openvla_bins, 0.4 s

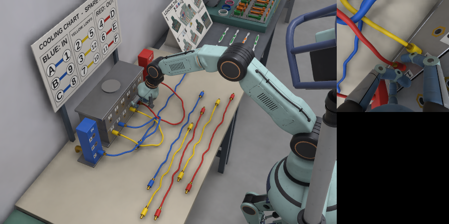R -121 -34 1568, -33 56 76, -88 -47 -3, 42, tips 0 28 101, 23 15 140, -27 16 142. Base. Camera 2014, -1 -69 -72

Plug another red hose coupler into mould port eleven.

128 128 128 129 127 129 63 128 129 130 124 118 129 132 124 127 128 128 128
